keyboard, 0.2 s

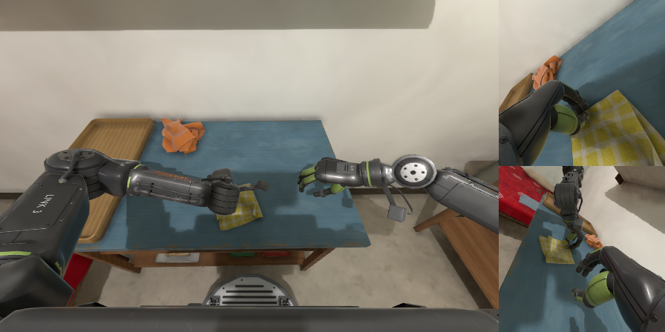R 171 449 269, -32 94 12, -88 -34 33, 30, tips 15 25 124, 24 69 126, 6 69 125, -10 41 66, -22 40 59. L -75 551 333, -3 99 13, 24 13 -96, 0, tips 17 -44 122, 23 -59 125, 6 -56 124, -10 -43 56, -22 -42 51. Base. Head 0 51. Camera 1332, 0 78 62, 100 0 0

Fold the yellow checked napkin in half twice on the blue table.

L> w1 middle 0 2 0 ring 0 0 1
